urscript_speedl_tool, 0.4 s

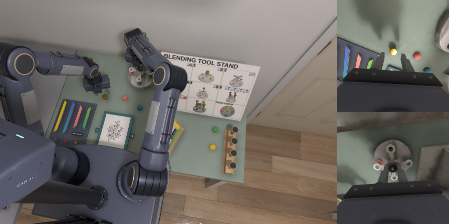R -135 1010 638, 0 100 0, 98 0 -19, 24. L -319 1037 516, 0 100 0, 98 0 19, 46. Base. Camera 1105, 0 93 37, 100 0 0

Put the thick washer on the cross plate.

speedl(in_tool([0.001, 0.000, 0.010, 0.00, 0.00, 0.00]), a=5) # right
rq_move(207) # right
speedl(in_tool([0.000, 0.000, 0.000, 0.00, 0.00, 0.00]), a=5) # left
rq_move(148) # left
set_base([0.000, 0.000, 0.000])
